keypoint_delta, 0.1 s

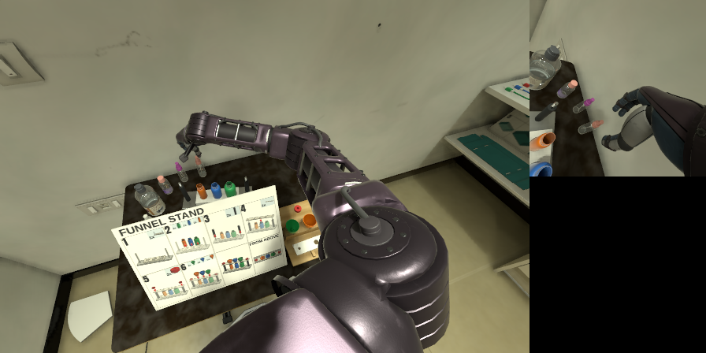R -241 503 495, 0 98 21, -80 -12 58, 43, tips 12 12 105, 20 67 105, 5 67 106, -8 34 55, -18 33 49. Base. Head -42 52. Camera 744, 0 79 61, 100 0 0

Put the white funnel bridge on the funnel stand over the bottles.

R569540509504492543502490523t500500500i500500500m500500500r500500500l500500500 B500500500 E500500
